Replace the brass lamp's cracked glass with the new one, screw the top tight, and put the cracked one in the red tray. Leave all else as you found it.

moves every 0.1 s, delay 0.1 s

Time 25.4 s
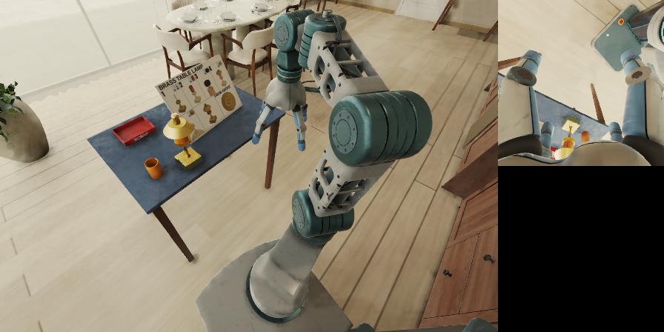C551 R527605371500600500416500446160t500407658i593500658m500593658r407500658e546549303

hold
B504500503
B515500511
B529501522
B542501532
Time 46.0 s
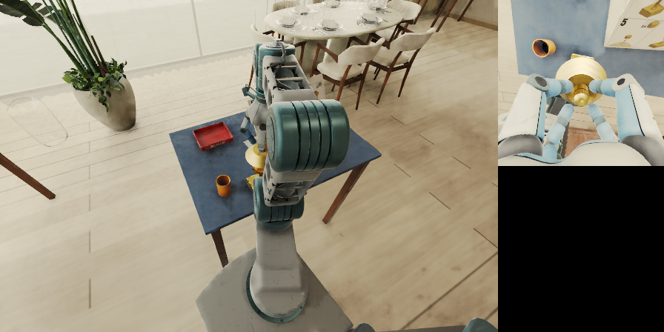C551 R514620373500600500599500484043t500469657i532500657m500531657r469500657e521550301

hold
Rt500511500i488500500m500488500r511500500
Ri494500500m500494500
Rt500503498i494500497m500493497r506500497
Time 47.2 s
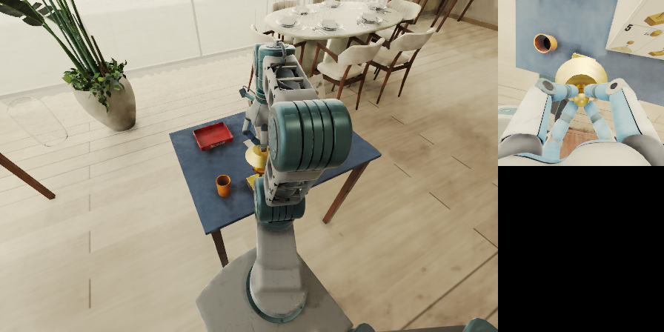C551 R514620373500600500600500501021t500480656i520500656m500521657r480500656e522550301

R500499500500448500500
R500499501500445500500
R500499500500444500500
R500499501500445500500
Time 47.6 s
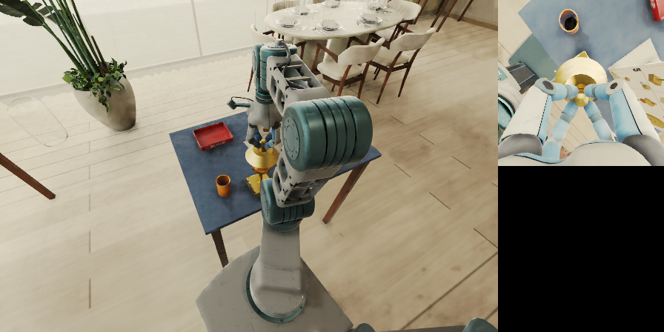C551 R514620373500600500571500570021t500480656i520500656m500521657r480500656e528550302

R500499501500445500500
R499499501500444501500
R499499501500444500500e514499505
R499499500500444500500
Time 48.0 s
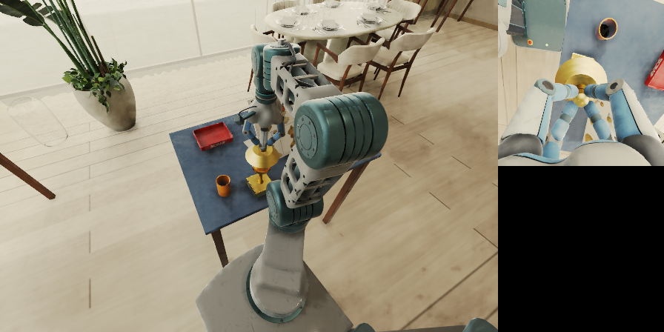C551 R514620373500600500498500600021t500480656i520500656m500520657r480500656e533550303

R500499500500445500500
R499499501500445500500
R499499501500444500500
R499499501500444500500
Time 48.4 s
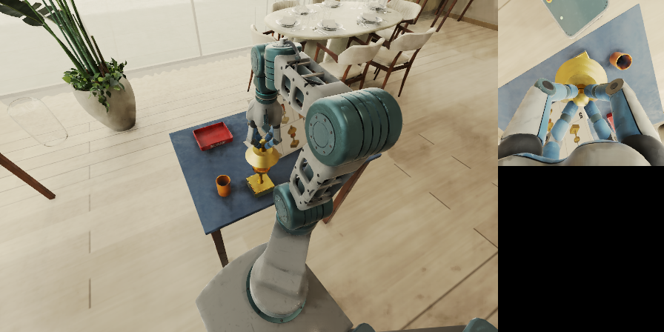C551 R514620373500600500426500567021t500480656i520500656m500520657r480500656e537549305

R499499501500445500500
R499499500500445500500
R499499500500444500500
R499499500500444500500
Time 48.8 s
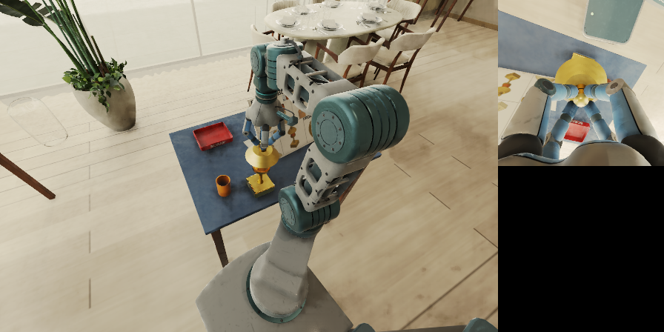C551 R514620373500600500400500491021t500480656i520500656m500520657r480500656e540549306

R499499500500444500500
R499499500500445500500
R499499500500445500500
R499499500500444500500
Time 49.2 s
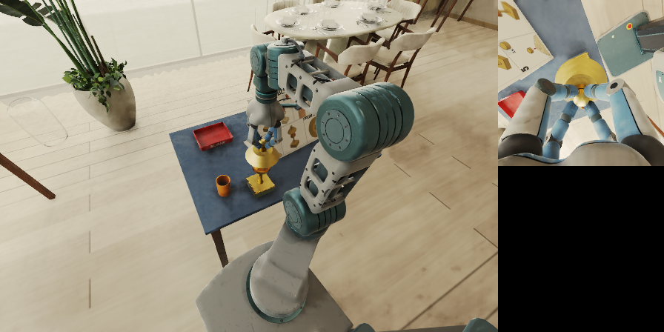C551 R514620373500600500438500421021t500480656i520500657m500520657r480500656e542549307

R499499500500444500500
R499499500500457501500
R499499500500478501500
hold
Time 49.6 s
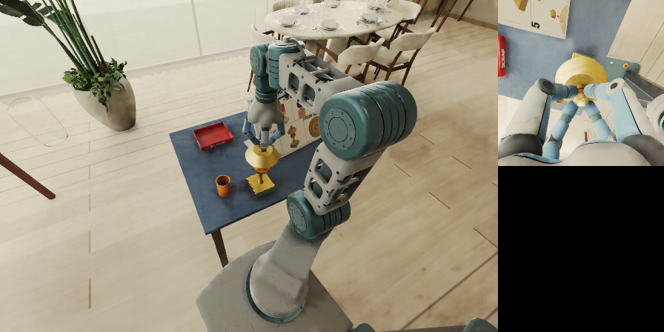C551 R514620373500600500503500400021t500480656i520500657m500521657r480500656e543549307

hold
hold
Rt500506497i490500495m500489495r510500495
R499499500501503500500t500501500i501500500m500501500r501500500
R499499500500507500500t500498500i502500500m500502500r498500500
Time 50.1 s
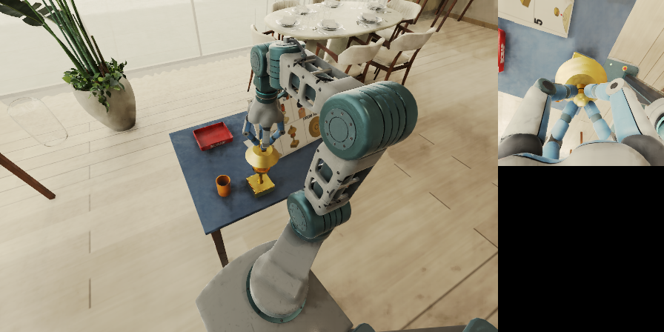C551 R514620373500600500505500400022t500480656i521500657m500521657r480500656e544549307

R500499500500513500500t500496500i504500500m500504500r496500500
R500500500500529500500t500490500i509500500m500509500r489500500
R500500499500546500500t500490501i510500500m500510500
R500500500500554500500i507500500m500507500e499500500
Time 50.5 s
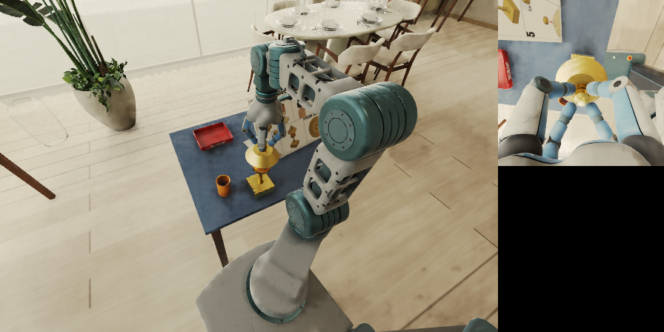C551 R514620373500600500473500404036t500473656i528500657m500528657r473500657e543549307

R500500500500555500500
R501500500500554500500
R500500500499554500500t500499500
R500500500499554500500r499500500
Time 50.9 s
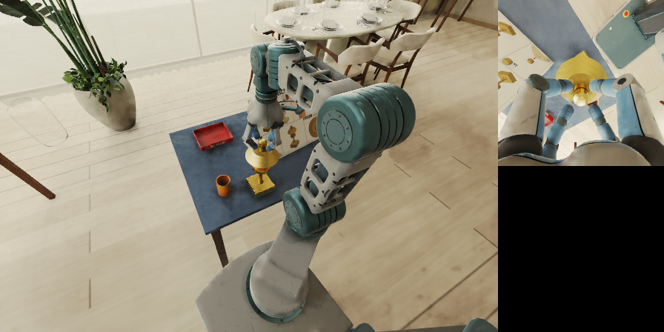C551 R514620373500600500412500452045t500468657i533500657m500532657r468500657e542549306

R500500500500555500500
R500500500500555500500
R500499500500554500500
R500500500499554500500
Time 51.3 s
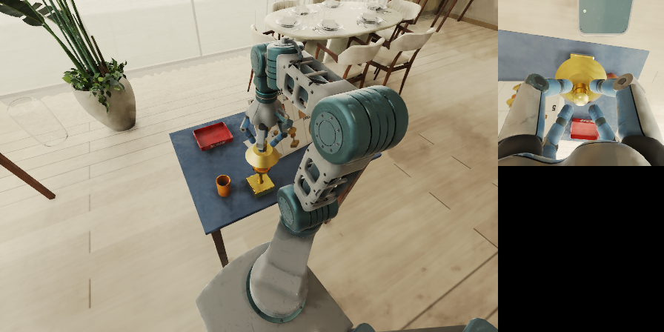C551 R514620373500600500405500531046t500467657i533500657m500532657r467500657e540549305

R500500500500554500500e495501499
R500500500500554500500
R500500500500554500500
R500500500500554500500
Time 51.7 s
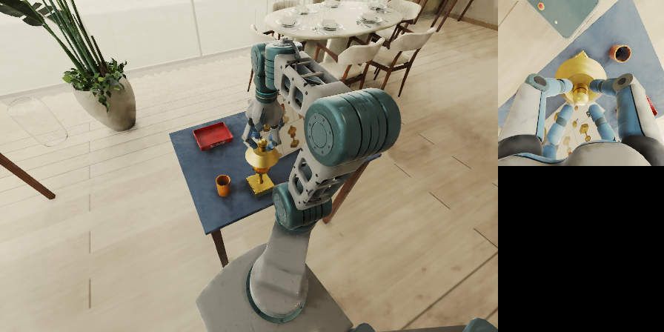C551 R514619373500600500455500590046t500467657i533500657m500532657r467500657e537549304

R500500500500554500500
R500500499500555500500
R500500500500555500500
R499500500500554500500
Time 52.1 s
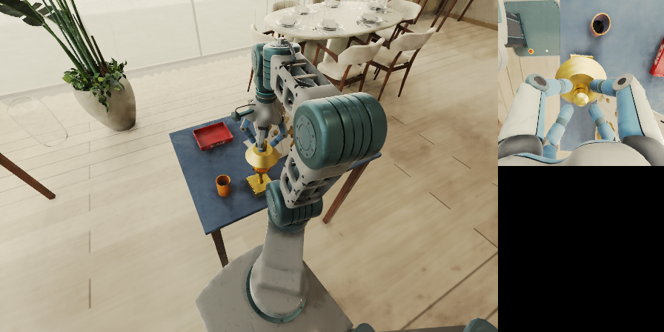C551 R514620373500600500534500594046t500467657i533500657m500532657r467500657e532550303

R500500500500554500500e490500498
R500500500500554500500
R500500500500554500500
R500500500500554500500
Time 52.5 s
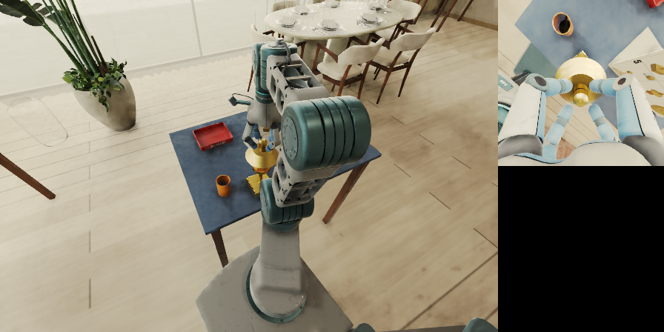C551 R514620373500600500591500541046t500467657i533500657m500532657r467500657e527550302

R500499500500551500500
R500499500500532500500
hold
hold
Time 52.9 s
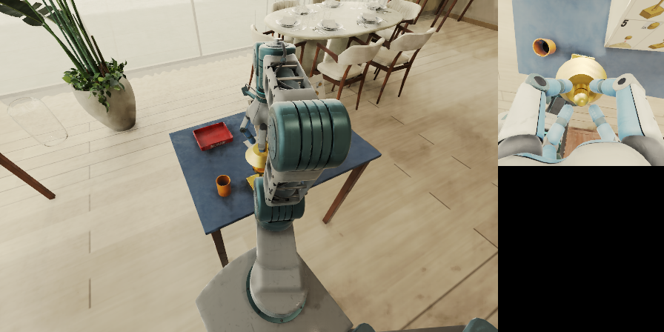C551 R514620373500600500599500484046t500467657i533500657m500532657r467500657e521550301

R500500500500500500500
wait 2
Rt500505500i495500500m500495500r504500500
Rt500511500i489500500m500489500r510500500
Rt500511500i489500500m500489500r510500500
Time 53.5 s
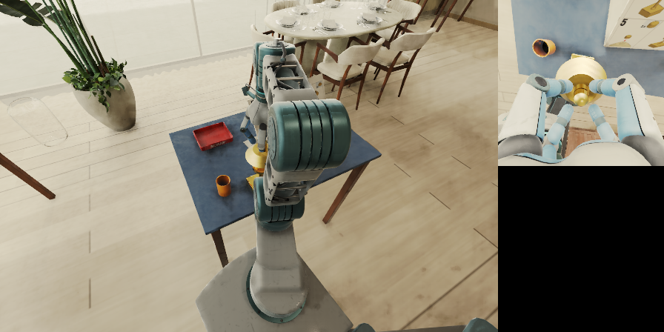C551 R514620373500600500599500484041t500470657i530500657m500530657r469500657e521550301

Rt500512500i489500500m500489500r511500500
Rt500507500i490500500m500490500r511500500
Rt500499500i499500500m500501500r506500500
Rt500505497i493500496m500492496r506500497
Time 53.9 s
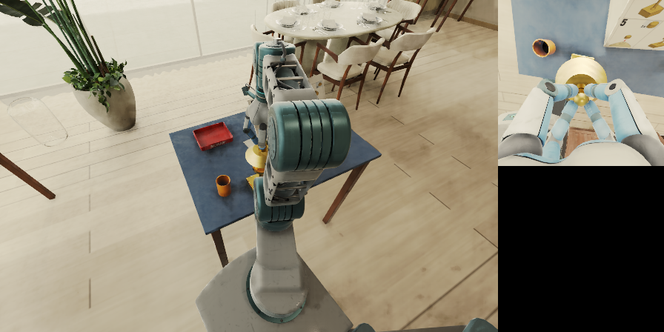C551 R514619373500600500599500484022t500480658i520500658m500521659r479500658e521550301

Rt500511493i484500490m500483490r513500491
Rt500511494i484500491
R500500500501497500500t500509496i486500493m500484492
R500499500501491500500
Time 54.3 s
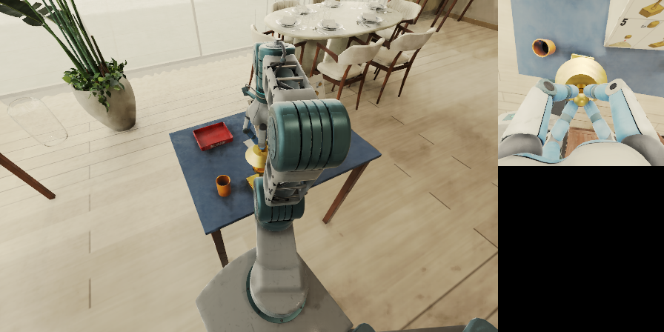C551 R514620373500600500599500484020t500481656i519500657m500520657r480500656e521550301

R500499500500475500500r513500494e510500501
R500499500499460500500t500509496
R500499500500451500500t500510495i485500492r514500493
R500499500500447500500t500511494i483500491m500482490r516500492
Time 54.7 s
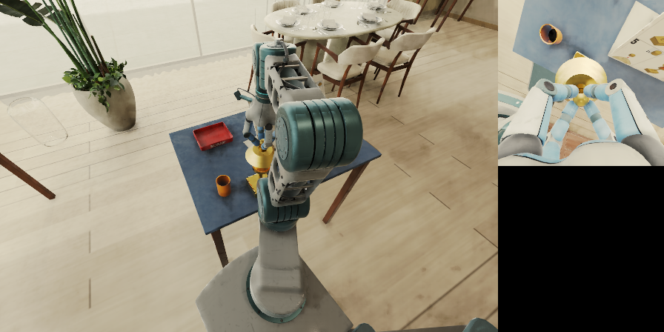C551 R514620373500600500596500527020t500481657i519500657m500520657r480500656e524550301

R500499500500445500500t500513494i481500490m500479489r518500491
R500499500500444500500t500513494i480500489m500478488r519500490
R500499500500444500500
R500499501500444500500
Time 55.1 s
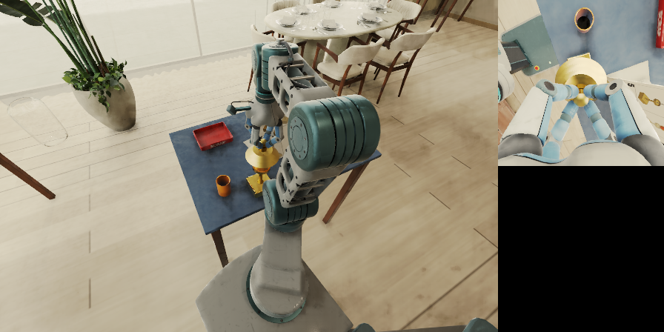C551 R514620373500600500547500588019t500481656i519500656m500520657r480500656e530550302

R500499501500445500500e514498505
R500499501500445500500
R500499500500444500500
R499499501500444500500
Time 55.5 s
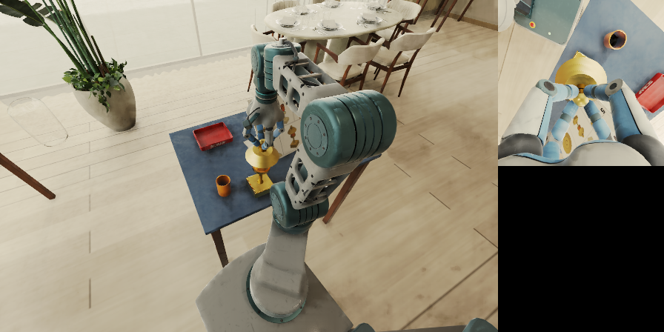C551 R514620373500600500468500595019t500481657i519500656m500520657r480500656e535550304

R499499501500445500500
R499499501500445500500
R499499501500444500500
R499499500500444500500
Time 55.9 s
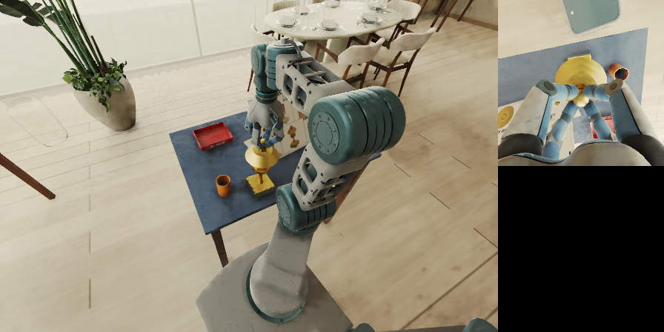C551 R514620373500600500409500541019t500481657i519500656m500520657r480500656e539549305

R499499500500444500500
R499499500500445500500
R499499500501445500500
R499499500501444500500
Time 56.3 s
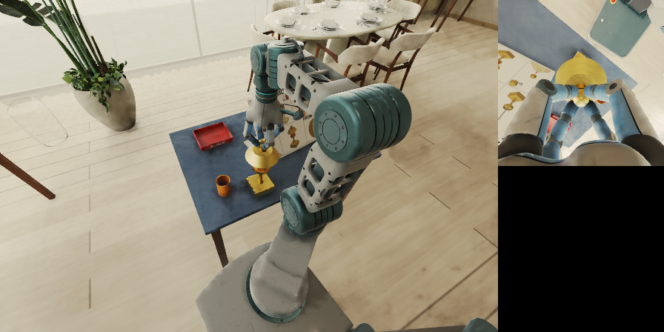C551 R514620373500600500408500462019t500481657i519500656m500520657r480500656e541549306

R499499500500444500500
R499499500500444500500
R499499500500445500500
R499499500500448500500
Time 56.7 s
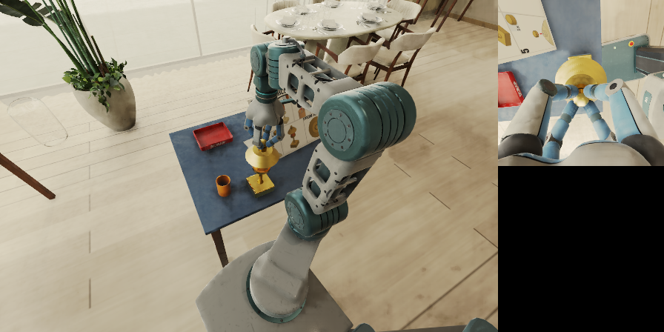C551 R514620373500600500466500406019t500481657i519500656m500520657r481500656e543549307

R499499500500467500500
hold
hold
R499499500500500500500
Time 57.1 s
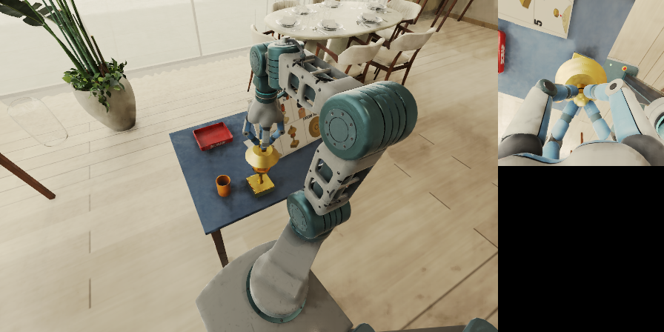C551 R514620373500600500504500400019t500481657i519500657m500520657r481500656e544549307

hold
hold
Rt500510495i485500492m500484491r514500493
R499499500500503501500t500503499i495500498m500494498r505500498
R499499500500507501500t500499500i501500500m500501500r499500500
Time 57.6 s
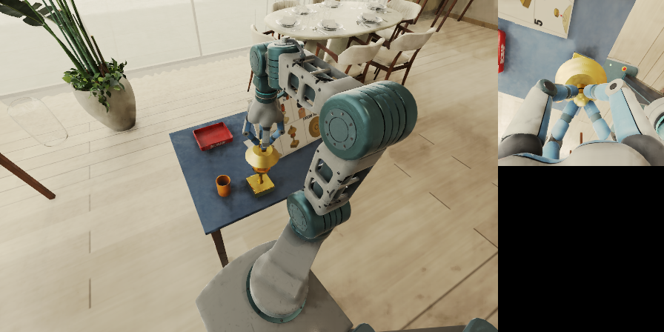C551 R514620373500600500505500400020t500481657i520500657m500520657r480500656e544549307

R500499500500513500500t500497500i503500500m500503500r497500500
R500500500500530500500t500495500i504500500m500505500r495500500
R500500499500546500500t500489500i510500500m500510500r489500500e500501500
R500500499500553500500r491500501
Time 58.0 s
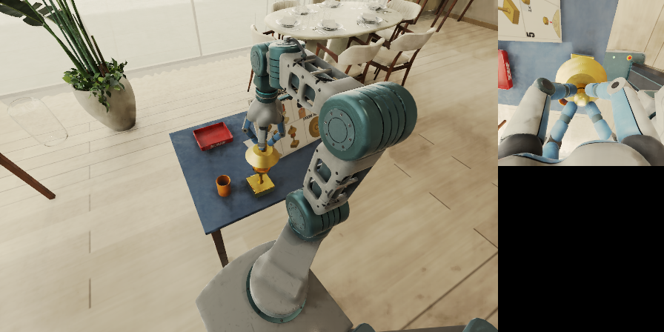C551 R514620373500600500473500404028t500477657i524500657m500524657r476500656e543549307

R500500500500554500500m500506500
R499500501500555500500m500502500
R500500500499555500500
R501500500499554500500
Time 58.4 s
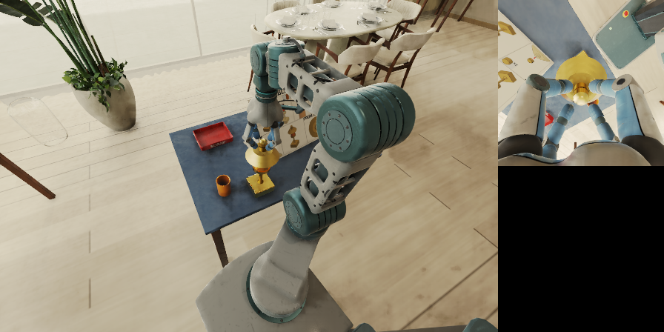C551 R514619373500600500412500453044t500468657i532500657m500531657r469500657e542549306

R500500500500554500500
R499500500500554500500
R500500500500555500500
R500500500500555500500e495500499
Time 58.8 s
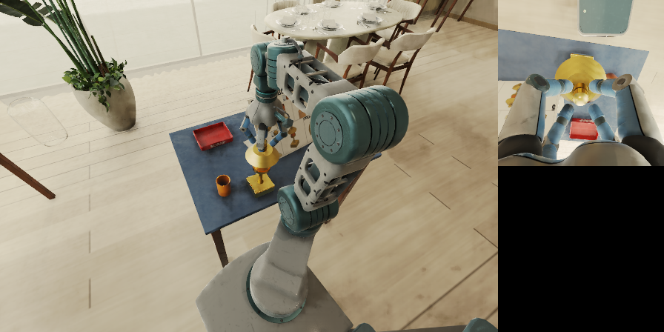C551 R514619373500600500405500530044t500468657i532500657m500531657r469500657e540549305

R500500500499554500500
R500500500500554500500
R500500500500554500500
R500500499500554500500
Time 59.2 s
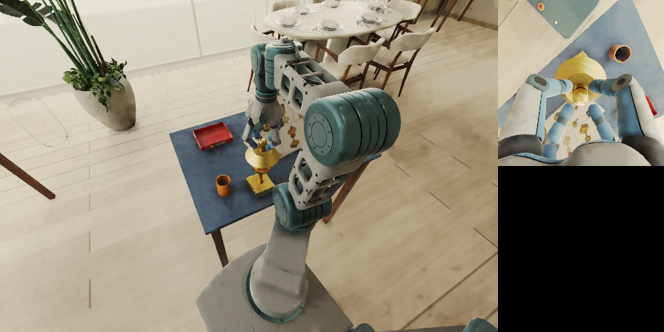C551 R514620373500600500456500590044t500468657i532500657m500531657r469500657e537549304

R501500500500554500500
R500500500500554500500
R499500500500554500500e491501498
R500500500500555500500
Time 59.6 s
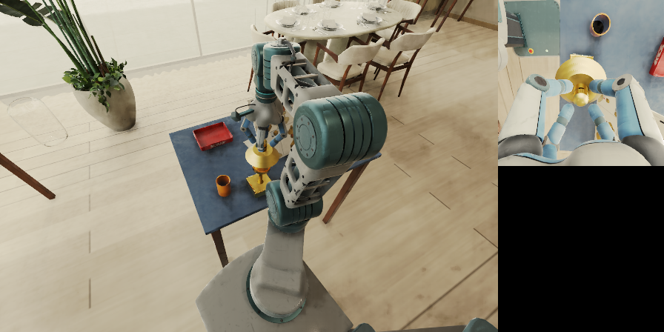C551 R514620373500600500533500594044t500468657i532500657m500531657r469500657e532550303

R500500500500555500500
R500500500500554500500
R500499500500554500500
R500499500500554500500
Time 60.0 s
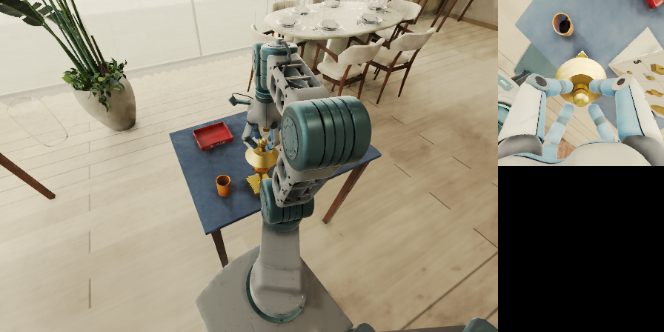C551 R514619373500600500591500541044t500468657i532500657m500531657r469500657e527550302

R500500500500550500500e489500498
R500500500500532500500
R500500500500512500500
hold
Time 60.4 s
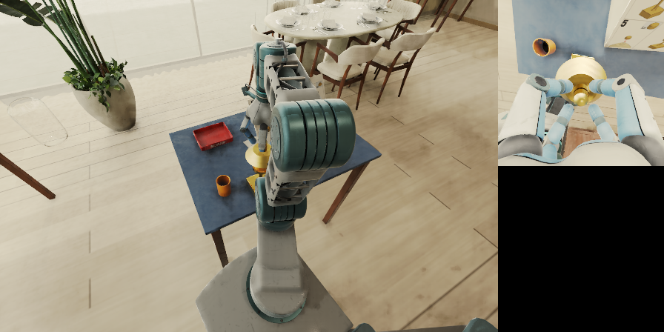C551 R514619373500600500599500484044t500468657i532500657m500531657r469500657e522550301

hold
Rt500505500i495500500m500494500r506500500
Rt500511500i489500500m500488500r512500500
Rt500511500i489500500m500488500r512500500
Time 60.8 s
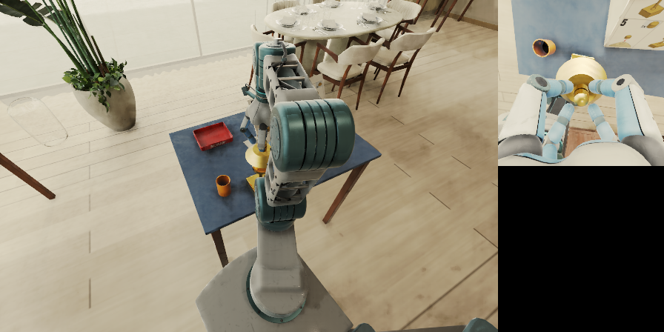C551 R514619373500600500599500484039t500471657i530500657m500529658r472500657e522550301

Rt500511500i488500500m500488500r512500500
Rt500500499i498500499m500498499r502500499
Rt500503498i493500496m500491495r508500495
Rt500507495i487500492m500484491r515500491
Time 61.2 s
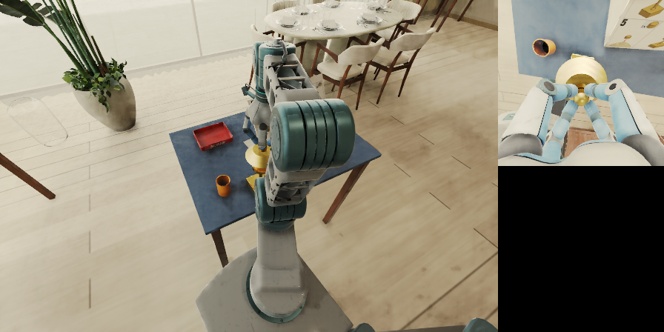C551 R514619373500600500599500484023t500479657i521500658m500521658r480500658e522550301

Rm500485492r514500492
hold
R500499500500497500500
R500499500500491500500
